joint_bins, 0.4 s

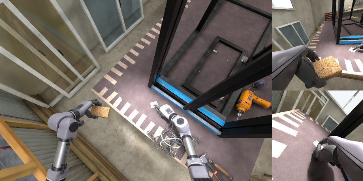R joints -11 9 69 -107 30 97, 397 -184 -5, 18 12 -98, 83 51 21, 0, tips 33 78 95, 26 110 121, 5 40 64, -11 38 58, -27 36 54. L joints -19 19 124 40 -65 7, 370 231 175, -7 -41 -91, -99 17 0, 57, tips 15 -10 124, 24 -82 125, 5 -82 125, -14 -83 121, -34 -76 110. Torso joints 521. Base. Camera 216 -1 908, 36 0 -93, -1 -100 0

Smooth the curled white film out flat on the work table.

128 127 128 128 126 126 0 128 128 128 128 128 129 128 128 128 128 128 128 128 128 128 128 128 128 128 128 128 112 128 128 128 128 128 128 128 128 128 128 128 128 128 128 128 128 128 128 128
